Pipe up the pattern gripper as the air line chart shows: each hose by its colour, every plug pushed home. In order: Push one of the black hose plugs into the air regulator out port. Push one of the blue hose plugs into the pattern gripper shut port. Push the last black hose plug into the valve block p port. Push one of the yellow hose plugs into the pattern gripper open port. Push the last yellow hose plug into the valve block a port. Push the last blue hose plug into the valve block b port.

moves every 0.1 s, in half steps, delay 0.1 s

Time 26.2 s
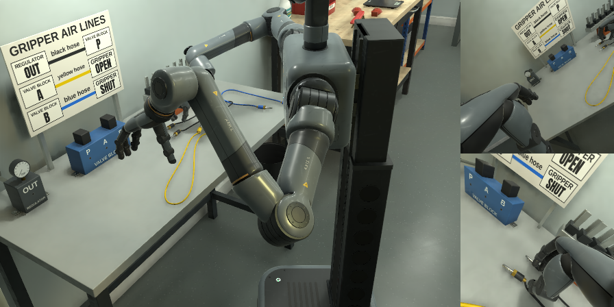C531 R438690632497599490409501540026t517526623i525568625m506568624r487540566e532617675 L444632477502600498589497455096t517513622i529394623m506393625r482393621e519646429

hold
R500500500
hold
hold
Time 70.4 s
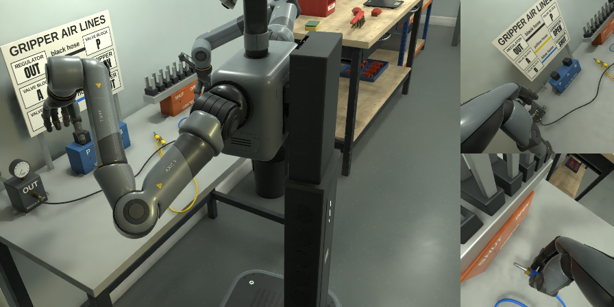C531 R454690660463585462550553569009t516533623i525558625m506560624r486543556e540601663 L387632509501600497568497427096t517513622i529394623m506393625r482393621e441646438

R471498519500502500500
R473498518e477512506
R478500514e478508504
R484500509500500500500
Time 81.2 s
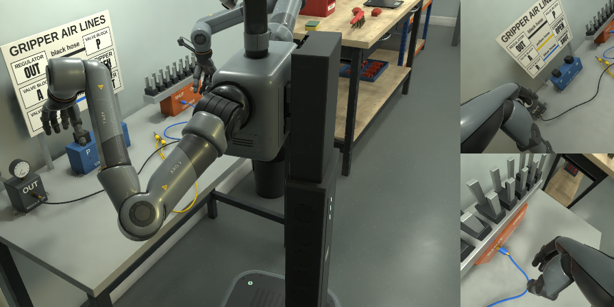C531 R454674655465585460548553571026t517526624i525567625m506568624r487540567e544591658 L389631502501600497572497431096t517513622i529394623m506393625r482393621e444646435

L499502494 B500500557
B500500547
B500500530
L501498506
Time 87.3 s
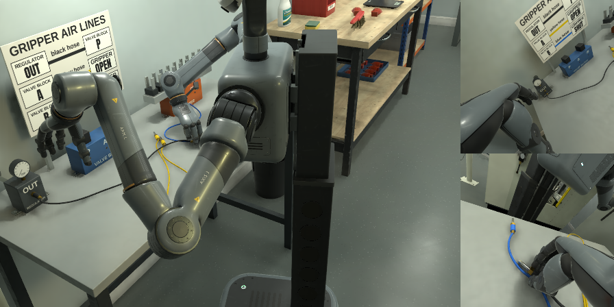C531 R453701610509599506545501411012t517533624i525562624m506561624r487540567e504616665 L396632480501600497582497443096t517513622i529394623m506393625r482393621e463646423

Ri499490497r500500497
Rr500500497
Rr500500497
Rr500500497
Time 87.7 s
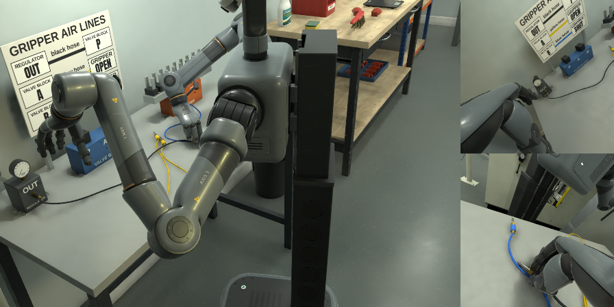C531 R453701610509599506545501411010t517534624i525561625m506560624r487540563e504616665 L396632480501600497582497443096t517513622i529394623m506393625r482393621e463646423

hold
Rr500500498
R501500503t501512496i500494498m500496498r500500501
R501498503t501501499i500500499m500502500r500500504
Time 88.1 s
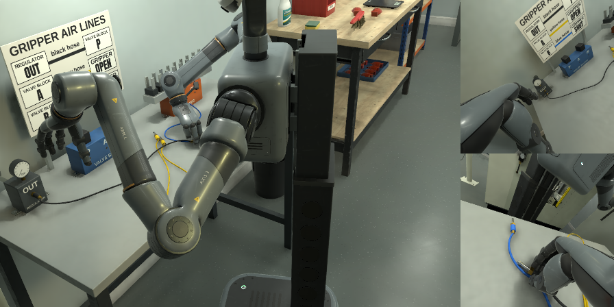C531 R453701610509599506545501411010t517534624i525561625m506560624r487540559e504616665 L396632480501600497582497443096t517513622i529394623m506393625r482393621e463646423

Rt500494500i500505500m500506501r500499506
R500498500t500492500m500506500r500500506
R497498498t500492500i500505500
R495498497t500496500i500502500
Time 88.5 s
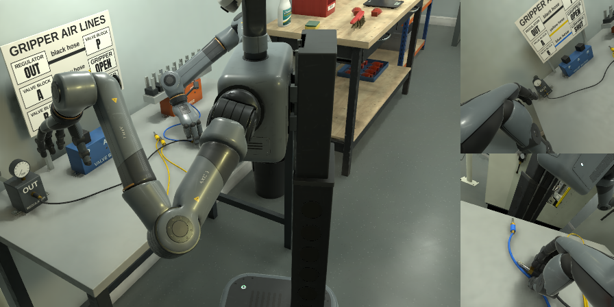C531 R453701611509599506545501411021t516529624i525566625m506566625r487540566e504616665 L396632481501600497582497443096t517513622i529394623m506393625r482393621e463646423

R497502498t500499500
R498504499t500501500
R500506500i500499500
Rm500500501
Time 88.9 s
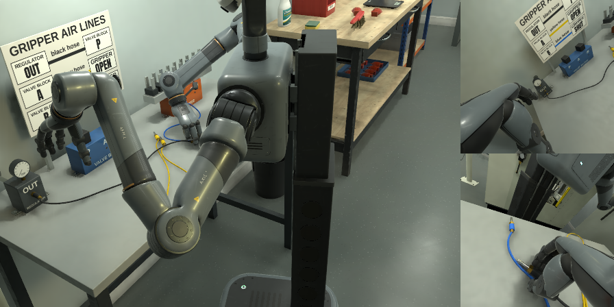C531 R452701610509599506545501411024t517527623i525567625m506567624r487540567e504617665 L396632480501600497582497443096t517513622i529394623m506393625r482393621e463646423

R499504502m500500501
R499504502
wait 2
Rt500505500i499494500m500496501
hold
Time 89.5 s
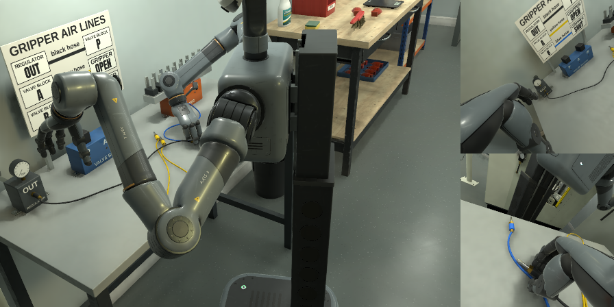C531 R452701610509599506545501411023t517527623i525566625m506566624r487540567e504617665 L396632480501600497582497443096t517513622i529394623m506393625r482393621e463646423

R499504502i499494499m500496500
Rt500504500i500499499m500495500
Rt500504500m500495500
Rt500505500
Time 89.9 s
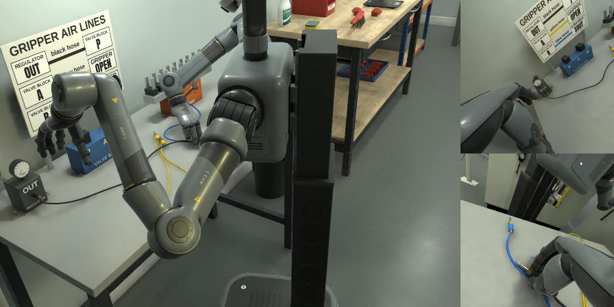C531 R452701610509599506545501411013t517532624i525561624m506561624r487540567e504617665 L396632480501600497582497443096t517513622i529394623m506393625r482393621e463646423

Rt500504499i500497500m500499500r500500499
R501504503t501511496i499493499m500496498r500500497
Rt502518494i499490498m500493497
Rt502518494i499490497m500492497r500500497
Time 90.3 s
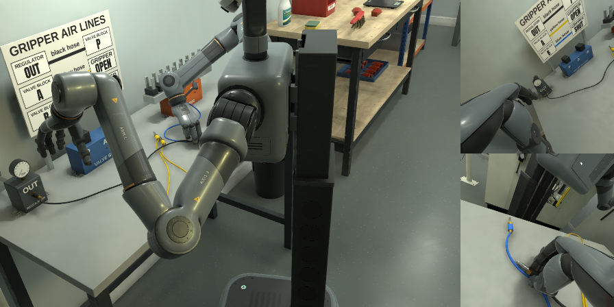C531 R452701610509599506545501411011t517533624i525561625m506560624r487540565e504617665 L396632480501600497582497443096t517513622i529394623m506393625r482393621e463646423

Rr500500497
Rr500500497
Rr500500497
Rr500500497
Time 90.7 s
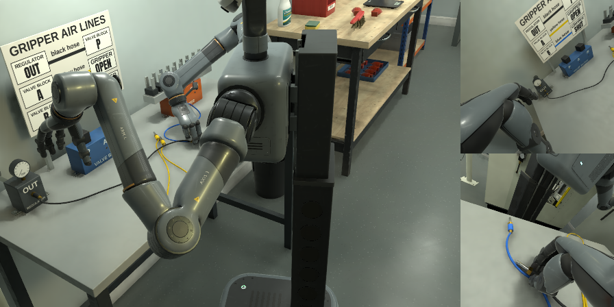C531 R452701610509599506545501411010t517534623i525560625m506560624r487540561e504617665 L396632480501600497582497443096t517513622i529394623m506393625r482393621e463646423

hold
R499500502r500501497
R499494502
R502484501
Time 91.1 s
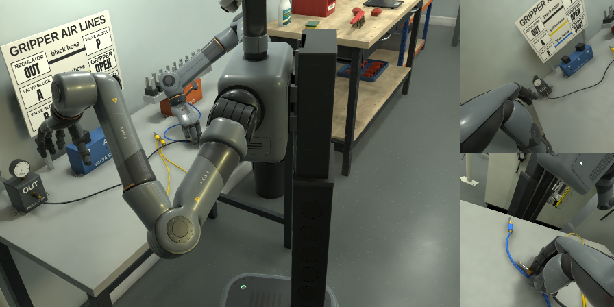C531 R452701610509599506545501411010t517534623i525560625m506560624r487541558e504617665 L396632480501600497582497443096t517513622i529394623m506393625r482393621e463646423

R503472499r500501499
R497462493500494500500
R487458484502484501500
R476456474503472499500
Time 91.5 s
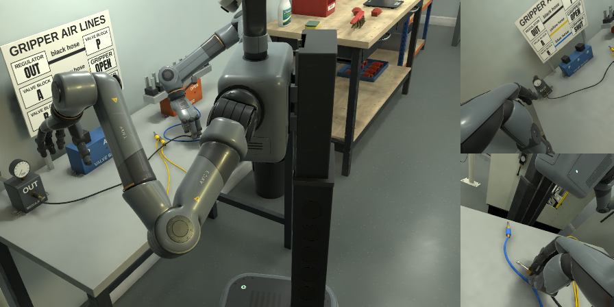C531 R452694609509599506548502412010t517534623i525560625m506560624r487542557e504614665 L396632481501600497582497443096t517513622i529394623m506393625r482393621e463646423

R469454464504460501500
R461458457503452502500
R457466449503450502500
R455476445503450502500e403522466
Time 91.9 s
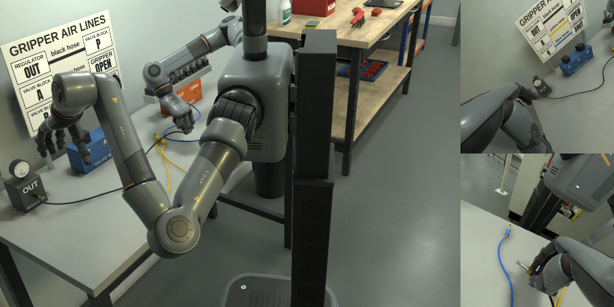C531 R444685601505599511572504431010t517534623i525560625m506559624r487542557e492619663 L395632481501600497582497443096t517513622i529394623m506393625r482393621e463646423

R453486444504450505500e404518457
R451492443503450507500
R451496443501450506500
R453500444502450504500
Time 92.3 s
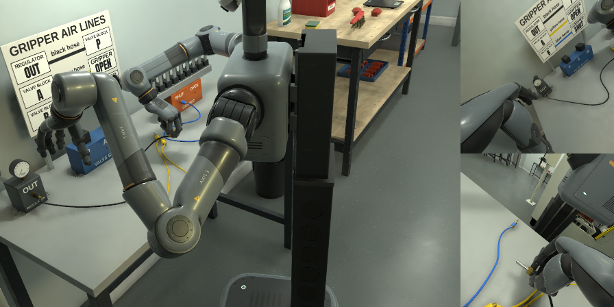C531 R434682589497599513592508463010t517534623i525560625m506559624r487542557e471624654 L395632480501600497582497443096t517513622i529394623m506393625r482393621e463646423

R453502444501450506500e422492433
R453500444500450507500e428468432
R453498444500450507500e434462429
R453500444500450507500e443466428
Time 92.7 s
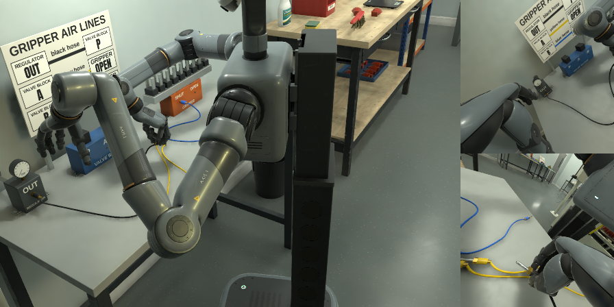C531 R423682576489599511599512500010t517534623i525560625m506560624r487542557e454622640 L395632480501600497582497443096t517513622i529394623m506393625r482393621e463646423

R454500447498450506500e452466429
R452498446498450506500e457462428
R452498446498450506500e464464428
R452500446497450505500e472472431
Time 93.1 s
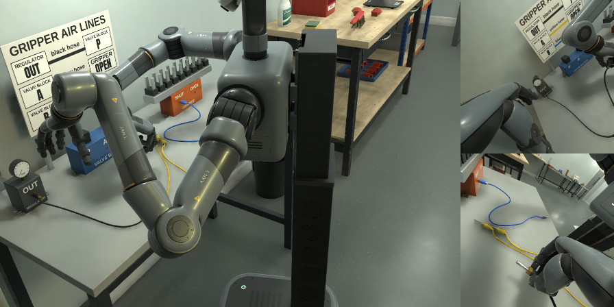C531 R413682564482598505592515537010t517534623i525560625m506560624r487542557e443615624 L396632481502600497582497443096t517513622i529394623m506393625r482393621e463646423

R453502449497450505500e477488434
R451510455497450505500e483496440
R445518463497450505500
R447530481497452505500
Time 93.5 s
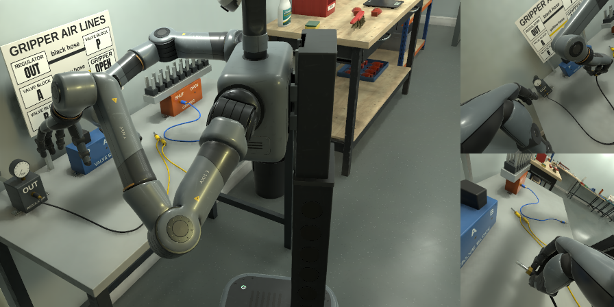C531 R402684553479598495571518568010t517534623i525560625m506560624r487542557e438611609 L396632480501600497582497443096t517513622i529394623m506393625r482393621e463646423

R456536504495456504500
R462532520495468504500
R462518528
R471508521499496502500
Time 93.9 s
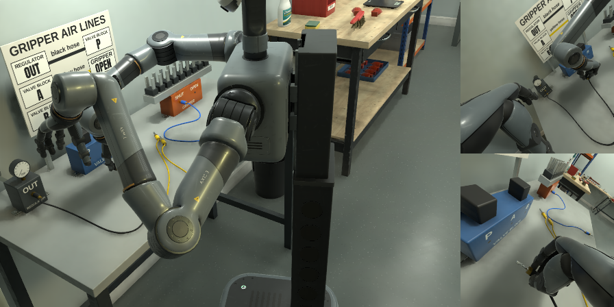C531 R393690554480597487549522584010t517534623i525560625m506560624r487542557e437612605 L395632480501600497582497443096t517513622i529394623m506393625r482393621e463646423

R487504508
hold
hold
hold
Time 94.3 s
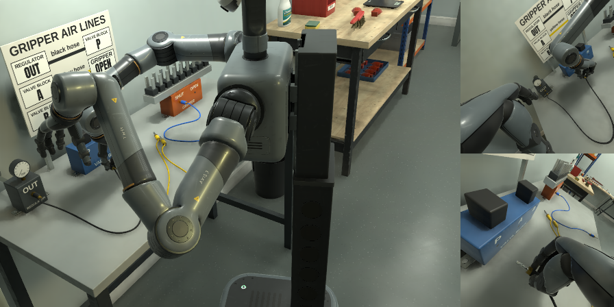C531 R390691556480597486549522585010t517534623i525560625m506560624r487542557e437613605 L395632480501600497582497443096t517513622i529394623m506393625r482393621e463646423

hold
R485498512
R470498523
R465498527
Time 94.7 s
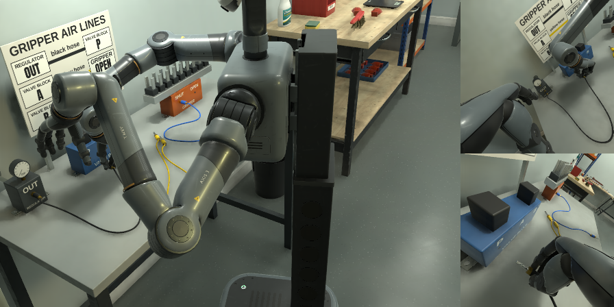C531 R388691557480597486549522584010t517534623i525560625m506560624r487542557e437613605 L396632480501600497582497443096t517513622i529394623m506393625r482393621e463646423

R466496525502500501500
R474496521
R484498513
R490500508
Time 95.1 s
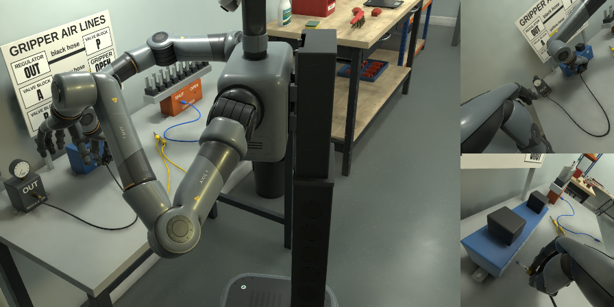C531 R381690562479597487549522585010t517534623i525560625m506560624r487542557e437613605 L395632480501600497582497443096t517513622i529394623m506393625r482393621e463646423

R491500506
R491500506
R492500504
hold
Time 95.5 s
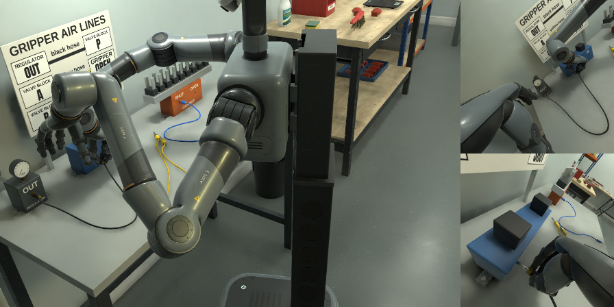C531 R379690564479597487549522585010t517534623i525560625m506560624r487542557e437613604 L395632480501600497582497443096t517513622i529394623m506393625r482393621e463646423

hold
hold
R493500507t503526489i499487495m500488494r500501500
R485500512t504532486i499484494m500485493
R478500514t505532485i499484493m500485492
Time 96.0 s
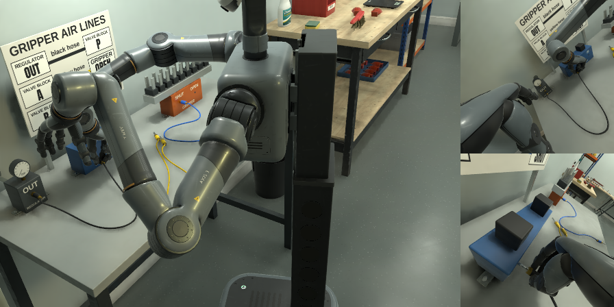C531 R378690564479597487549522585009t516534623i525559625m506560624r487542557e437613604 L396632480501600497582497443096t517513622i529394623m506393625r482393621e463646423

R476498515m500484492
R473500518t506532485
R474502517
R475500519
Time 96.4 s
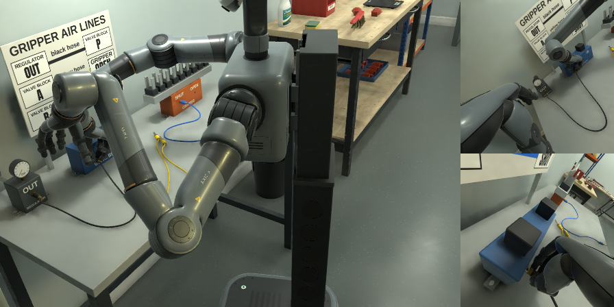C531 R375690566480597487549522585008t515535623i525560624m506559624r486543557e437614602 L396632480501600497582497443096t517513622i529394623m506393625r482393621e463646423

R475502519 L495502504
R479502517
R479502517
hold
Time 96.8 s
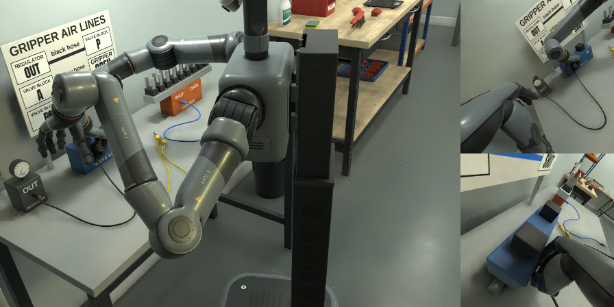C531 R373690567480597487549522585008t513535623i525559624m506559624r486543557e436615601 L396632480501600497582498443096t517513622i529394623m506393625r482393621e463646423

R482502517
R488502511
R497502505
R503502502
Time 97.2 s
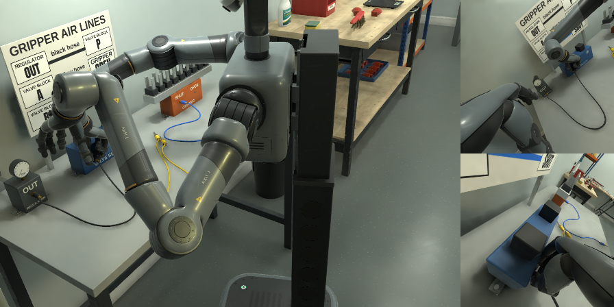C531 R373690567479597487549522584008t514535623i525559624m506559624r486543557e436615601 L396631480501600498582498443096t517513622i529394623m506393625r482393621e463646423

R507502500
R507502497
hold
L503498499
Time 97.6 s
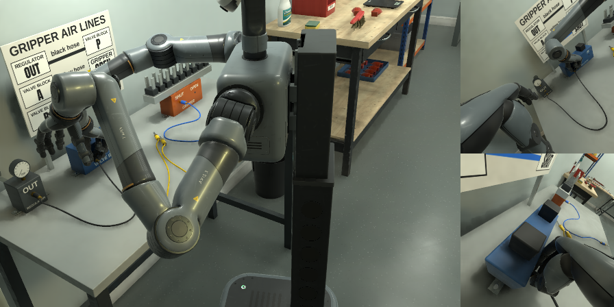C531 R373690567479597487549522584008t515535623i525559624m506559624r486543557e436614602 L395632481502600497582497443096t517513622i529394623m506393625r482393621e463646423

hold
hold
Rt505532485m500486493
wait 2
R503498499500500500500
hold
R503500499
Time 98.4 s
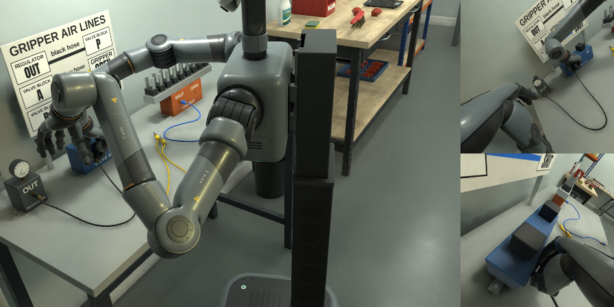C531 R373690567479597487549522584008t514535623i525559624m506559624r486543557e437614602 L395632480502600497582497443096t517513622i529394623m506393625r482393621e463646423

hold
R502498501500500500500
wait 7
Rt504526489i499487495m500488494
R503500499t501510497i500495499m500495498
R507502497t500499500i500501500m500501500
R508502498498498499500t500499500i500501500m500501500
Rt500499500i500502500m500502500
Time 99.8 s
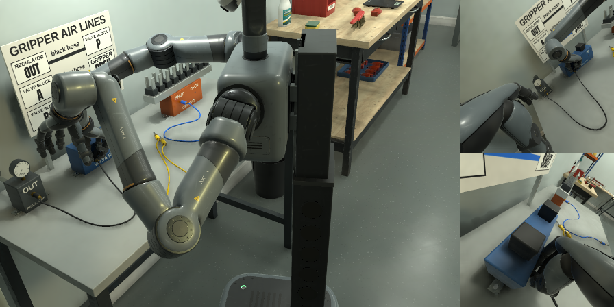C531 R373690567478597487549522584011t515532624i525560624m506560624r486543557e437614602 L395632480502600497582497443096t517513622i529394623m506393625r482393621e463646423

R503502499t499499500i500503500m500503500
Rt500496499i501505500m500505500r500500501
Rt501493499i501506500m500506500r500499505
Rt502493499m500505500
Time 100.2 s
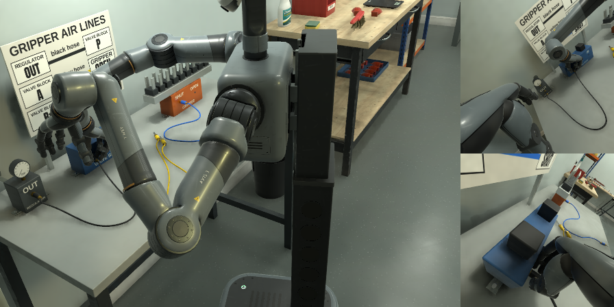C531 R374690567479597487548522585018t514529623i525564624m506564624r486543557e437614603 L395632480501600497582497443096t517513622i529394623m506393625r482393621e463646423

Rt502497500r500499505
Rr500499505
Ri500501500
Rr500499503
